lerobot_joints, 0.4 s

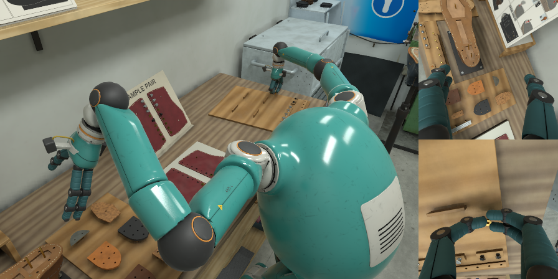R joints 96 69 -66 42 -88 89 -114, 618 -510 849, 0 0 -100, 31 -95 0, 1, tips 0 -11 129, 12 5 130, -12 9 131. L joints 117 146 -62 119 -94 104 -5, 244 625 1129, 20 54 -82, 98 -7 19, 126, tips 0 75 145, 12 -74 147, -12 -74 147. Torso joints 393. Base. Camera -338 676 1611, 64 -50 -58, -62 -79 0
{"right_j1.pos": 95.8, "right_j2.pos": 69.2, "right_j3.pos": -66.4, "right_j4.pos": 41.8, "right_j5.pos": -88.4, "right_j6.pos": 88.6, "right_j7.pos": -113.5, "right_grip.pos": 0, "right_thumb_x.pos": 0.0, "right_thumb_y.pos": -10.6, "right_thumb_z.pos": 129.3, "right_index_x.pos": 11.5, "right_index_y.pos": 5.2, "right_index_z.pos": 130.1, "right_middle_x.pos": -11.5, "right_middle_y.pos": 9.1, "right_middle_z.pos": 130.9, "left_j1.pos": 117.0, "left_j2.pos": 146.5, "left_j3.pos": -62.3, "left_j4.pos": 119.1, "left_j5.pos": -93.9, "left_j6.pos": 104.1, "left_j7.pos": -5.4, "left_grip.pos": 100, "left_thumb_x.pos": 0.0, "left_thumb_y.pos": 75.1, "left_thumb_z.pos": 145.4, "left_index_x.pos": 11.5, "left_index_y.pos": -74.1, "left_index_z.pos": 146.5, "left_middle_x.pos": -11.5, "left_middle_y.pos": -74.1, "left_middle_z.pos": 146.5, "t1.pos": 392.6, "forward.pos": 0.0, "left.pos": 0.0, "turn_left.pos": 0.0}

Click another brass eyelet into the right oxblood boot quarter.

{"right_j1.pos": 96.4, "right_j2.pos": 69.4, "right_j3.pos": -66.4, "right_j4.pos": 41.9, "right_j5.pos": -88.5, "right_j6.pos": 89.3, "right_j7.pos": -113.5, "right_grip.pos": 0, "right_thumb_x.pos": 0.0, "right_thumb_y.pos": -8.8, "right_thumb_z.pos": 128.4, "right_index_x.pos": 11.5, "right_index_y.pos": 5.0, "right_index_z.pos": 130.1, "right_middle_x.pos": -11.5, "right_middle_y.pos": 6.3, "right_middle_z.pos": 129.7, "left_j1.pos": 117.0, "left_j2.pos": 146.5, "left_j3.pos": -62.3, "left_j4.pos": 119.1, "left_j5.pos": -93.9, "left_j6.pos": 104.1, "left_j7.pos": -5.4, "left_grip.pos": 100, "left_thumb_x.pos": 0.0, "left_thumb_y.pos": 75.1, "left_thumb_z.pos": 145.4, "left_index_x.pos": 11.5, "left_index_y.pos": -74.1, "left_index_z.pos": 146.5, "left_middle_x.pos": -11.5, "left_middle_y.pos": -74.1, "left_middle_z.pos": 146.5, "t1.pos": 392.5, "forward.pos": 0.0, "left.pos": 0.1, "turn_left.pos": 0.0}
